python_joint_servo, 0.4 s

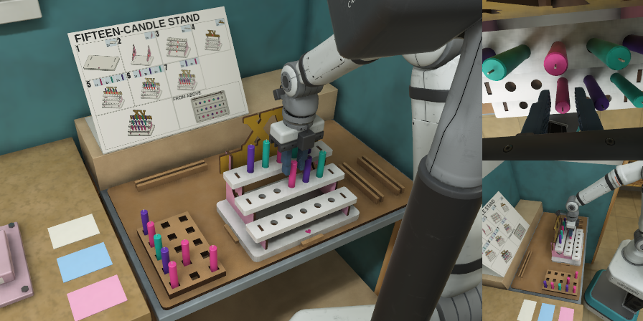R joints -20 14 118 0 48 -4, 471 145 963, 0 0 -100, 40 -91 0, 28. Torso joints 455. Base. Camera -337 339 1609, 79 -7 -61, -8 -100 1
arm.servo_j([-0.341, 0.244, 2.055, -0.002, 0.838, -0.073])
arm.gripper.move(0.028)
torso.move(0.455)
base.move(0.000, 0.000, 0.000)

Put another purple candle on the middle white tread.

arm.servo_j([-0.344, 0.224, 2.044, -0.002, 0.868, -0.070])
arm.gripper.move(0.029)
